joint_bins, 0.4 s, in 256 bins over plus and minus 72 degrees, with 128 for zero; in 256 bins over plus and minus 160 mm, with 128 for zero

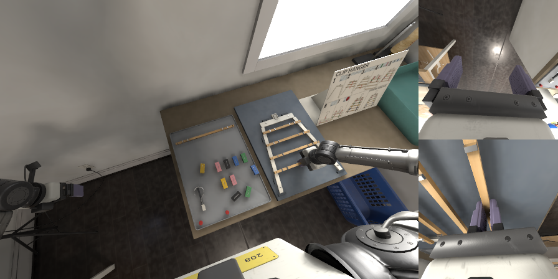R joints 15 85 -73 106 59 -38 -55, 235 -518 38, 0 -1 -100, -100 -2 0, 11. L joints 3 68 -11 112 67 -91 24, 386 472 211, 0 0 -100, 0 -100 0, 94. Torso joints 516. Base. Head -18 69. Camera 213 -17 800, 35 -11 -93, -31 -95 0

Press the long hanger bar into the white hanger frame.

128 128 128 127 128 128 127 70 128 128 128 128 128 128 128 255 128 128 128 128 128 128
